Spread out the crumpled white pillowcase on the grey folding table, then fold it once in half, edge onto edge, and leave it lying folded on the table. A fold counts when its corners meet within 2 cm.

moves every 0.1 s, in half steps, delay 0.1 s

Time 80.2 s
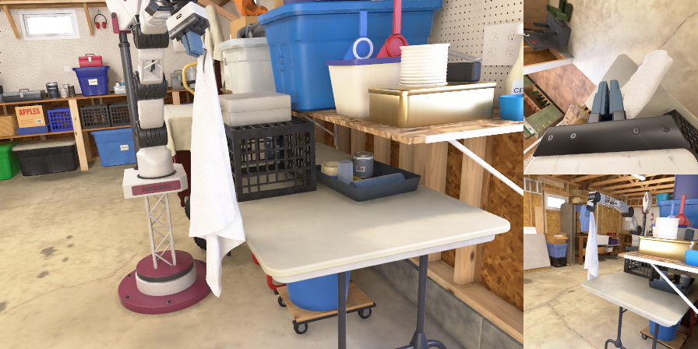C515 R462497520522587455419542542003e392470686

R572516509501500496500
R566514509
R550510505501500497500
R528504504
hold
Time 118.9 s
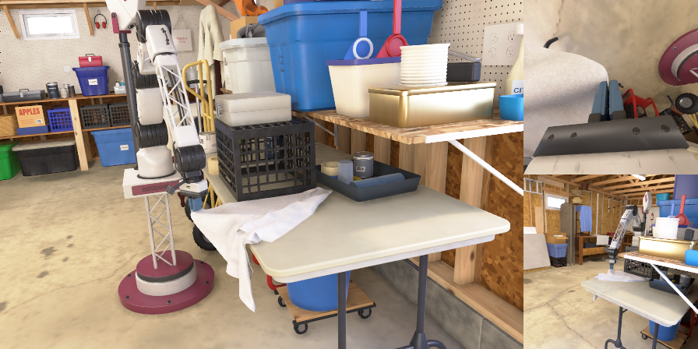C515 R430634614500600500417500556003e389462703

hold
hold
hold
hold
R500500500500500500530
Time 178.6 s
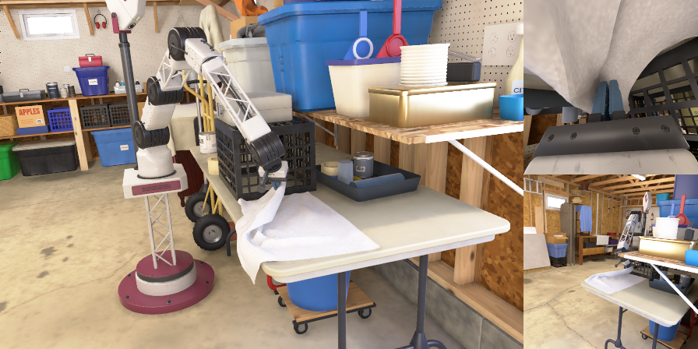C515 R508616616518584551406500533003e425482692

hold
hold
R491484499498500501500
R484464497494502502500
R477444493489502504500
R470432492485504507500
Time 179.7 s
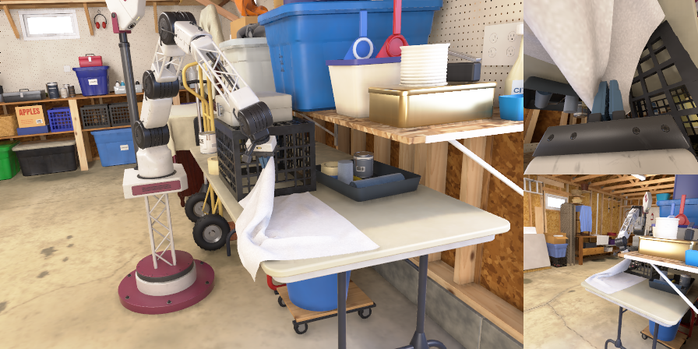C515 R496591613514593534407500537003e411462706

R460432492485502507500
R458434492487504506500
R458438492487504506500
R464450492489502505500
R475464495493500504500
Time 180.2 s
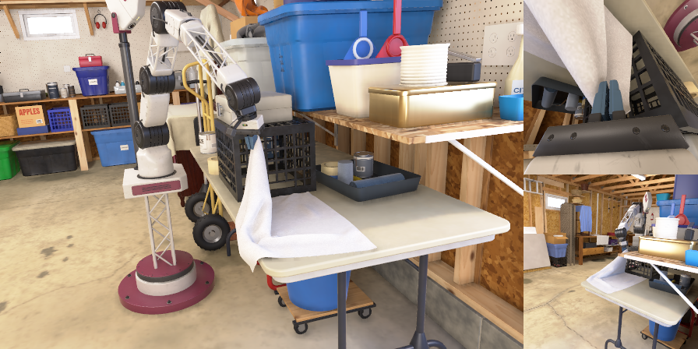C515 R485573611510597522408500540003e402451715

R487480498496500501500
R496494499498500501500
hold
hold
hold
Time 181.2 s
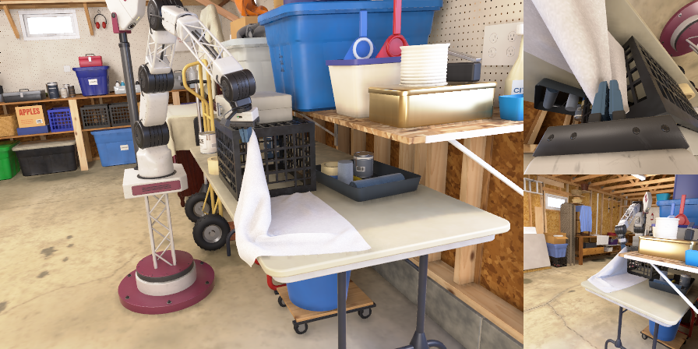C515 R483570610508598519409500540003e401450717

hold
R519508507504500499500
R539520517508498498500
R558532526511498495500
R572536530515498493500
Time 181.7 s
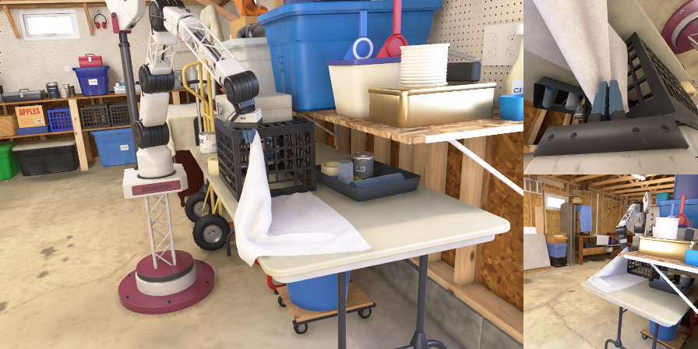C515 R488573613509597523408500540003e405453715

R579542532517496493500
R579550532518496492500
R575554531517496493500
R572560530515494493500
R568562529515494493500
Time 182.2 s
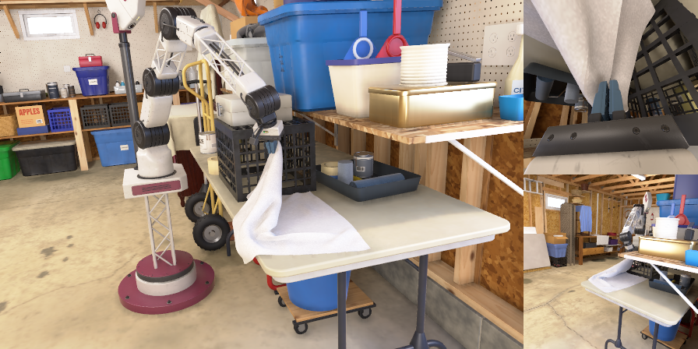C515 R509586621514592537407500536003e419464708

R563566526517494493500
R558564524513496494500
R548562521510498497500
R543560518508500498500
R541558517508500498500
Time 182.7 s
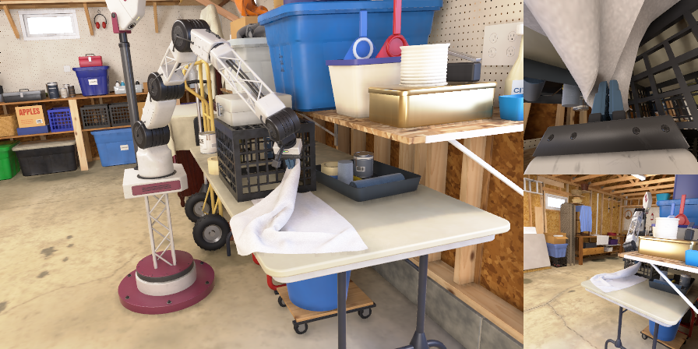C515 R525603627516586548405500532003e431477702

R534550515505500496500
R526540511503500497500
R514522506
hold
hold
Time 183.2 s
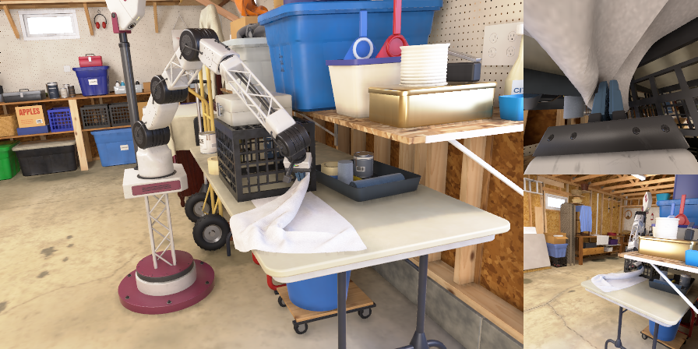C515 R532613630518584551405500532003e435483700

hold
hold
hold
hold
hold
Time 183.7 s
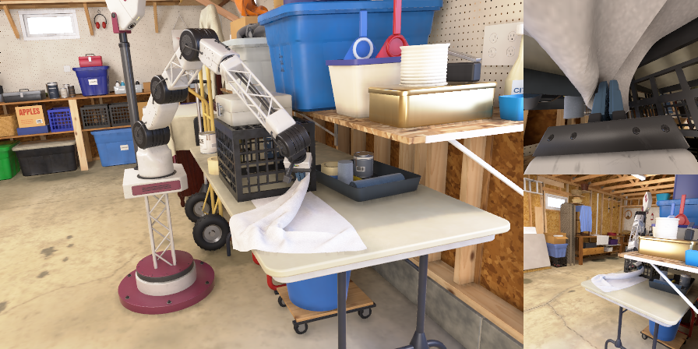C515 R532613630518584551405500532003e435483700

hold
hold
hold
hold
hold
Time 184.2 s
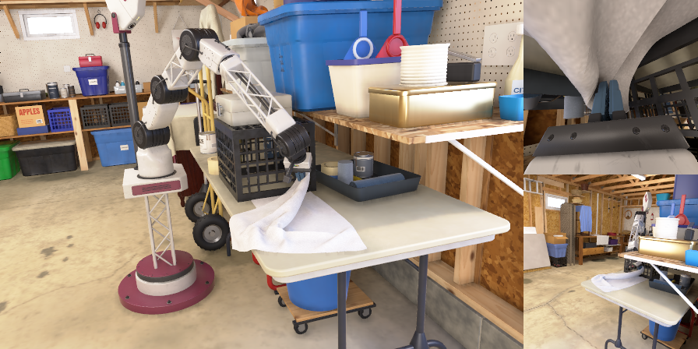C515 R532613630518584551405500532003e435483700

R500500500500500500540
R500500500500500500540
R500500500500500500540
R500500500500500500540
R500500500500500500528
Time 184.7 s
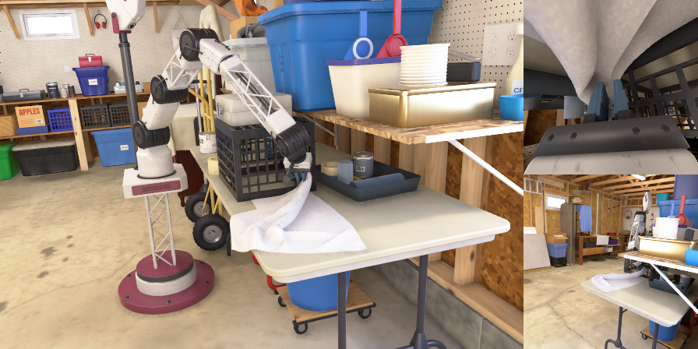C515 R532613630518584551405500532026e435483700

hold
hold
hold
hold
hold
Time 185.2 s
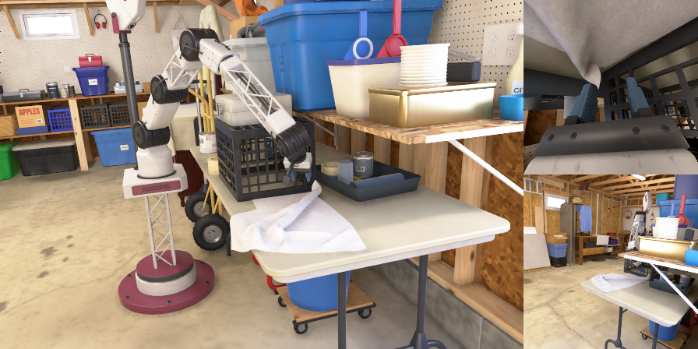C515 R532613630518584551405500532047e435483700

hold
hold
R499488498
R498470492
R493448483
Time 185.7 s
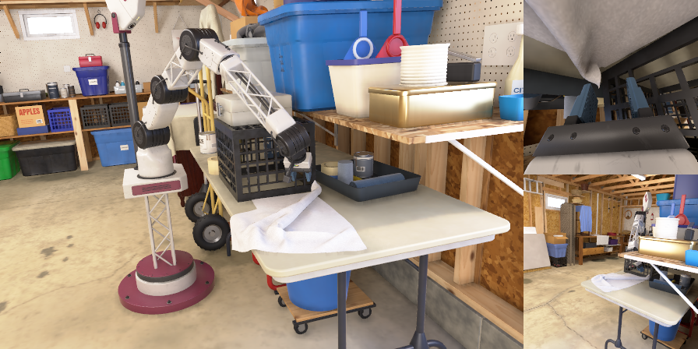C515 R531611630518584551405500533047e435482701

R483434474498502501500
R472434458494506502504
R455452443487510504500
R443468432483514505507
R439474427481516506500
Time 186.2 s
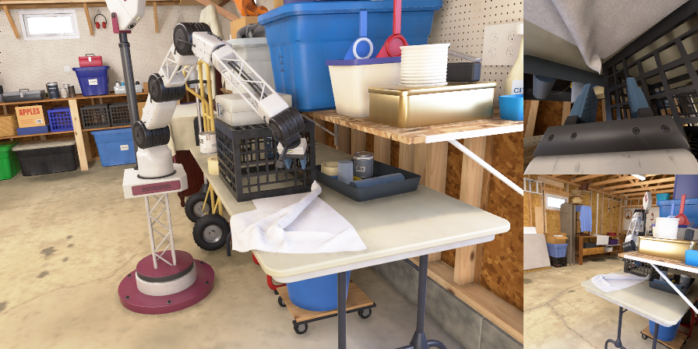C515 R523597619519588545407501538047e426475701

R439480425481516506509
R439486425481516506500
R440490422484514503503
R442494422490514501500
R442498422496514499503
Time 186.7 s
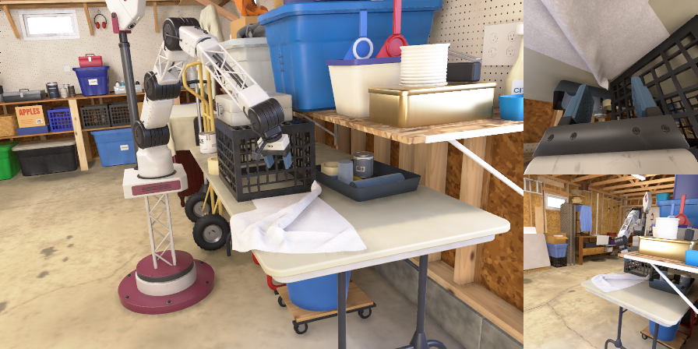C515 R507592598520594528414504550060e416472697

R444502421497514497500
R446506421495514497500
R445506419495514497500
R447506418497514497505
R445508419497514497500
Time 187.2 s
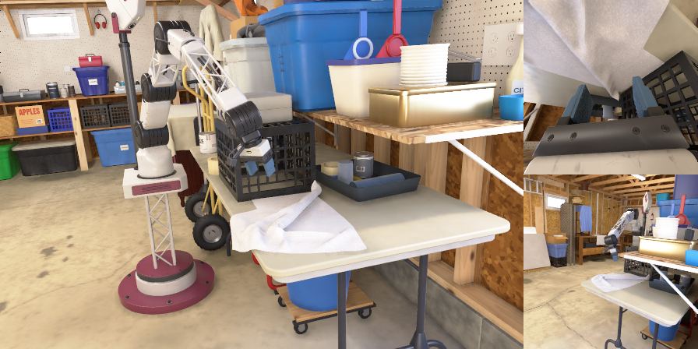C515 R491593577526594521421508561068e408477687

R446506421495514497503
R446508421495514497500
R445510419495514497500
R448512420495514497500
R448518420497514497505
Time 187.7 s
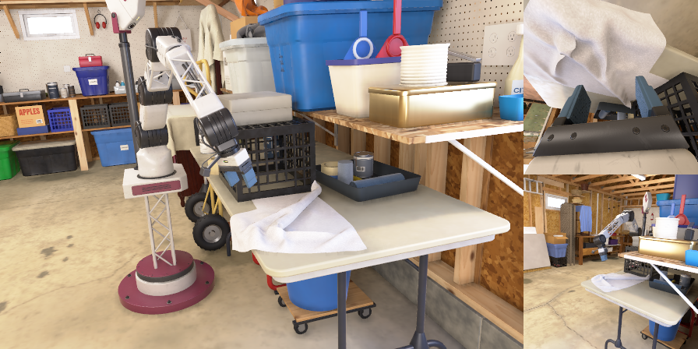C515 R477595555531594514430512571071e401484676

R450524421497514497500
R450530421497512497503
R453536424499510496500
R456544426500508494500
R461550428502506493500
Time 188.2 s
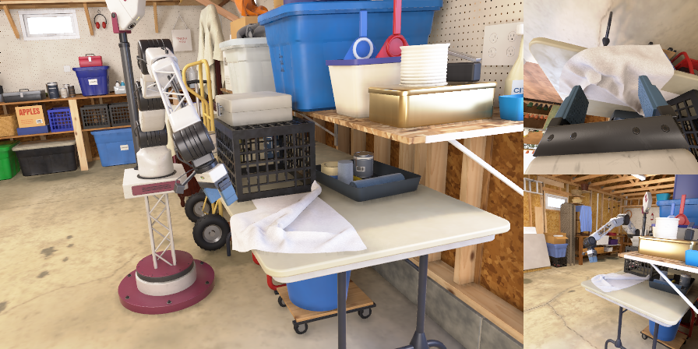C515 R463603534535593509439515578079e395498663

R461554430502506493505
R464554432500506494500
R466548439500506494500
R473538454501506496500
R484524469
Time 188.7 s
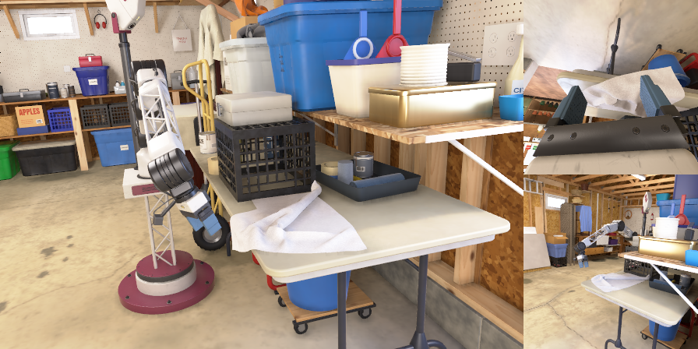C515 R454615518540591509443517581084e391514653

R491510486
hold
hold
hold
R511500501501506502500
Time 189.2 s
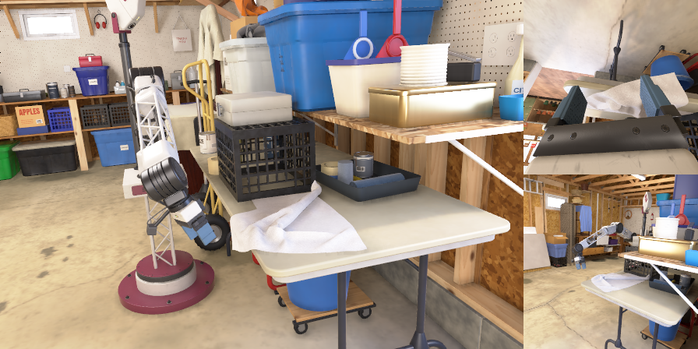C515 R452619514541591508445518582084e390518650

R521498502503514503495
R531498505504522505500
R535498506505526509491
R542496506505528509500
R542498506505530509496
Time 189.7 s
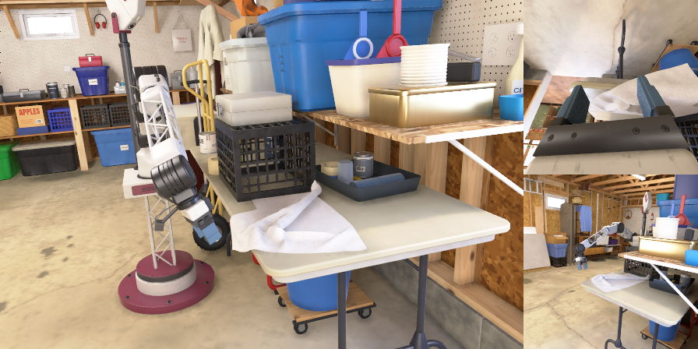C515 R459618514538593504459512591075e395517652

R540498506505530509500
R542498508507530508495
R542496508507530508500
R542498508505530511496
R540498506505530511500
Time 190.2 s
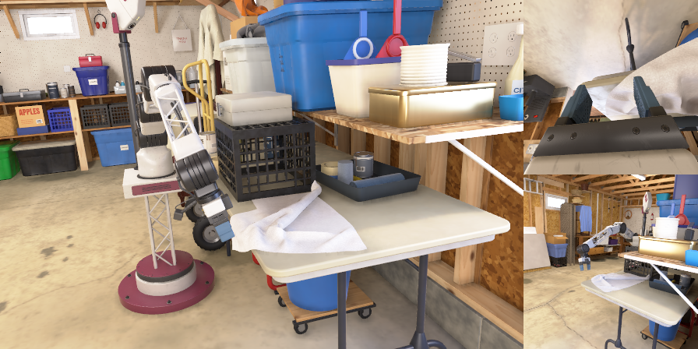C515 R470617516531595500486505599062e403518654

R542498508505528509496
R540496506505528509500
R540498506505530509496
R540502506507530508500
R540504506507528508500
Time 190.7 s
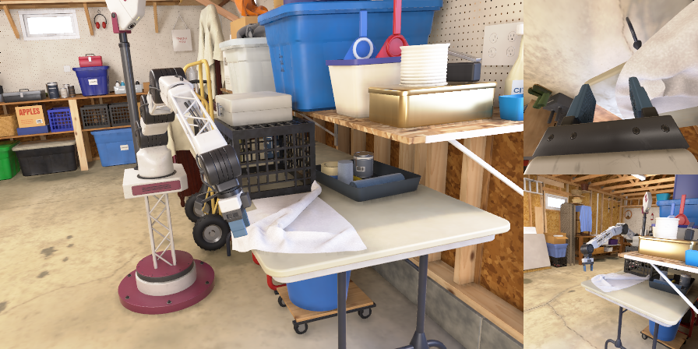C515 R481617518522598498514499599054e410522656

R542516508504520507500
R549530508501512504500
R549544508
R544548507
R536546508
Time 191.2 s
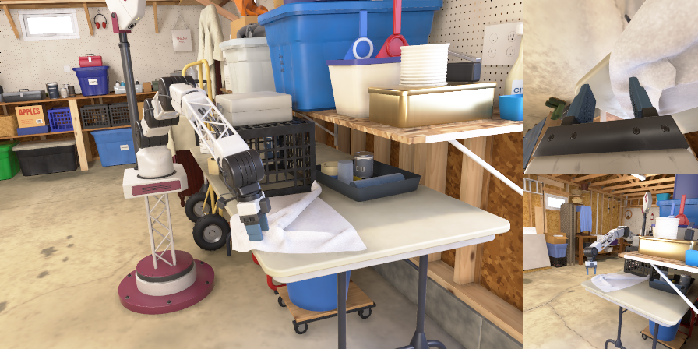C515 R493624520517598498527497596054e418532655

R526536504
R513530502
R504526501
R500512500
hold
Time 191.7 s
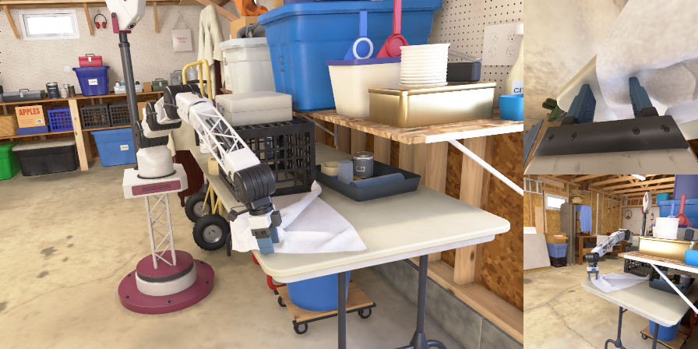C515 R498632521517598498527497596054e421537655

hold
R500504500500500500488
hold
R500502500
hold
hold
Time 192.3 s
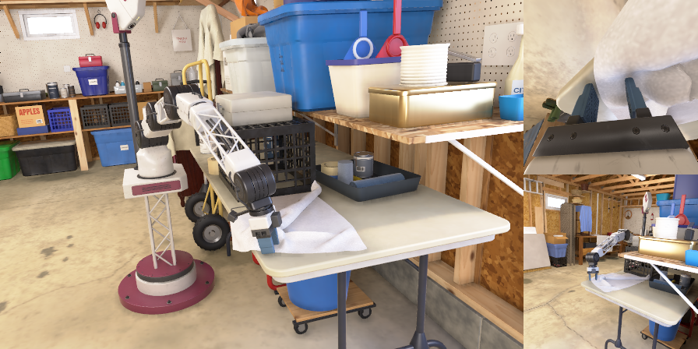C515 R498632521517598498527498596042e421537655

R500502500500500500490
hold
R497504499500500500497
hold
R500504500500500500491
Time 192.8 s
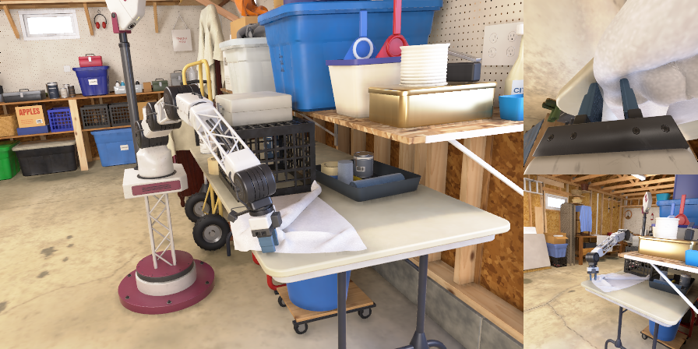C515 R498632521517598498527497596030e421537654

hold
hold
hold
R498504501500500500490
hold
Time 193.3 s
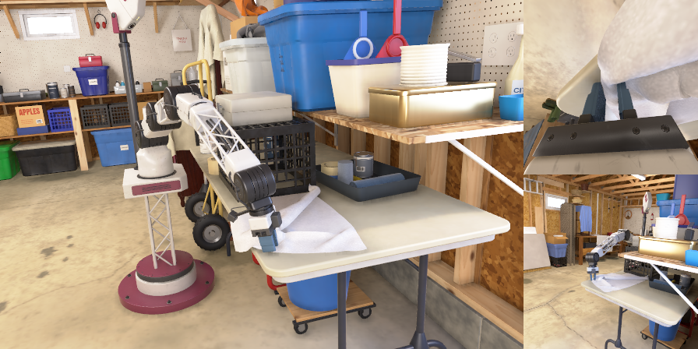C515 R498632521517599498527497596015e421537654

R500504500500500500497
hold
R500504500500500500495
hold
hold
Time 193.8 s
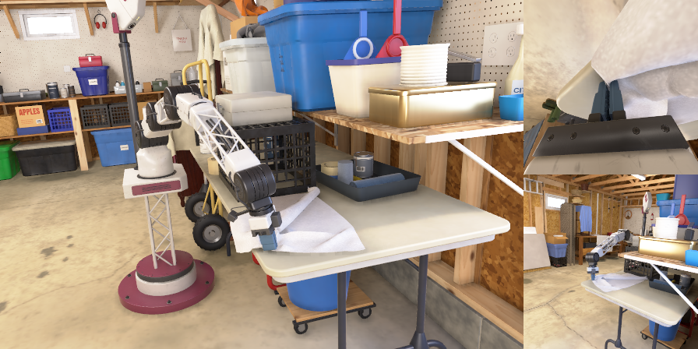C515 R498632521517599498527497596003e421537654

hold
hold
hold
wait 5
R497486490494500495500
R496466480489502491500
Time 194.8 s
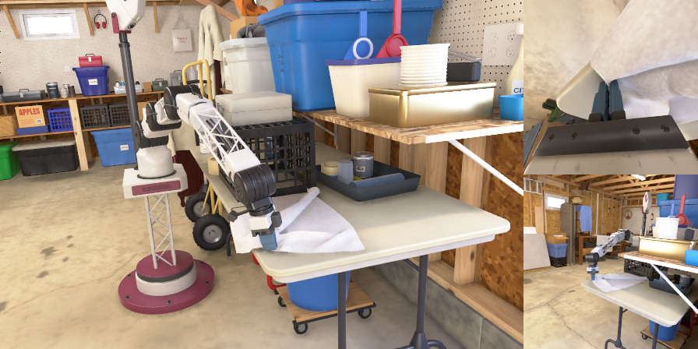C515 R498632520518598497527498596003e420536655

R495446470484502488500
R494440466482502489500
R490446461479502488500
R489456457477502488500
R486472456477502493500
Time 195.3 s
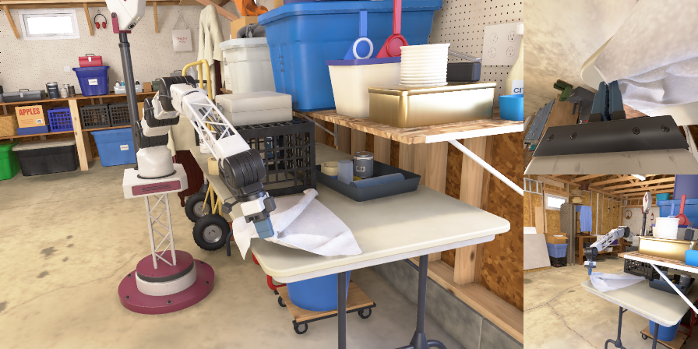C515 R496618511528594480529512595003e416528656

R485478459476502497500
R484486457474502498500
R484492455474502498500
R482494455474502498500
R481492453474500498500
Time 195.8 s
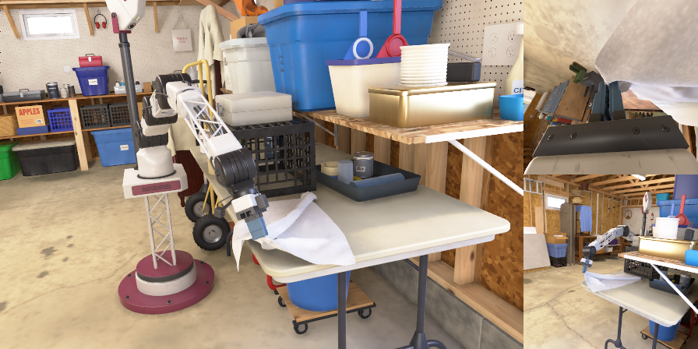C515 R491614499530586458531532589003e413526655

R483492453474500498500e491498490
R484494455476502497500
R484496461478502496500
R487496471482502497500
R495494485
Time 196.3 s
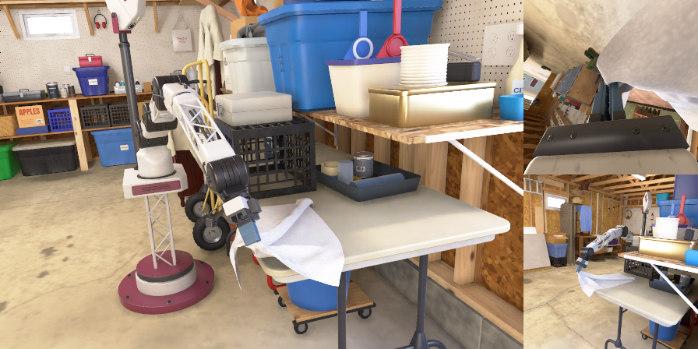C515 R487612488532575442533549581003e411527653

hold
hold
hold
hold
hold
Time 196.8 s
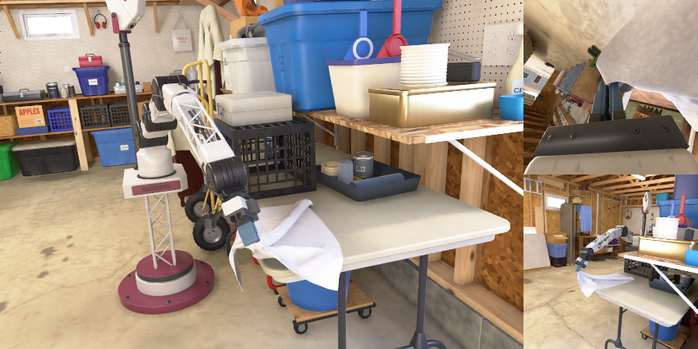C515 R487612487531575441533549580003e411527653

hold
hold
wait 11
R501514491496500499500
R503528482493500498500
R505540475493500498500
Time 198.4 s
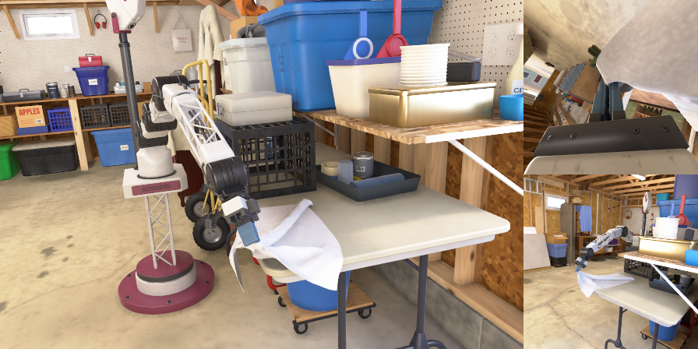C515 R487614486532574440533551580003e411531652

R506538473491502499500
R506542471491502499500
R506544473491500497500
R505536475491500497500
R505528482
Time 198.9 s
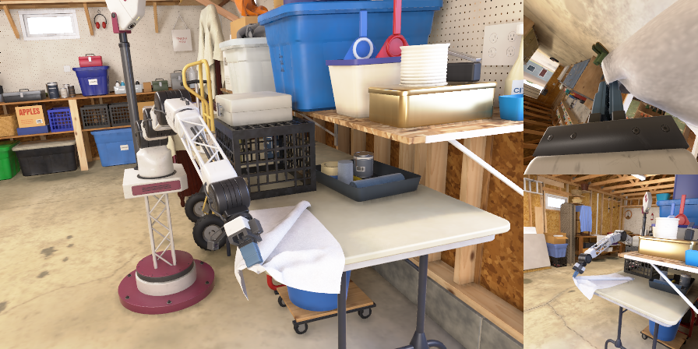C515 R489625479533568435535555576003e412545648

R503516489
hold
R500498500
hold
hold
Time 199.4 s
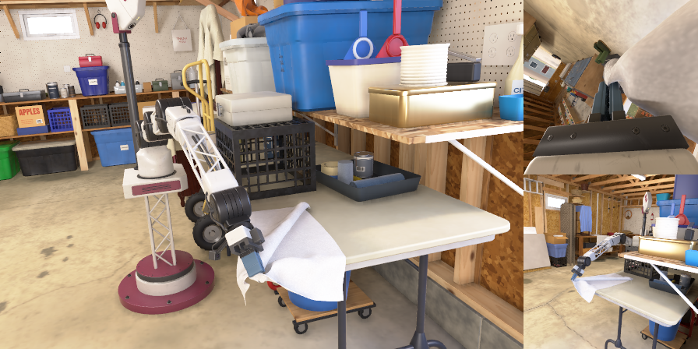C515 R489628477533567434535557575003e413548647

hold
hold
hold
hold
hold
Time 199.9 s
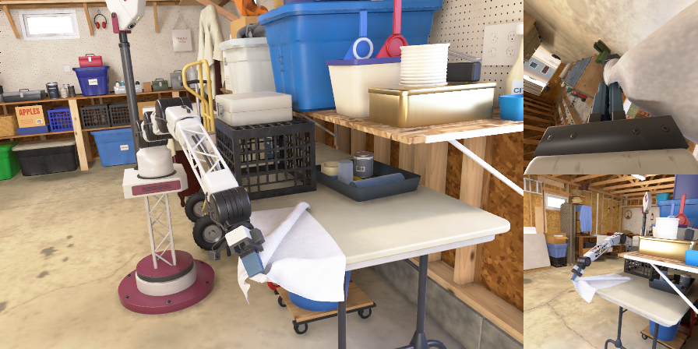C515 R489628477533567434535557575003e413548647

R500500500498500501530
hold
hold
hold
hold
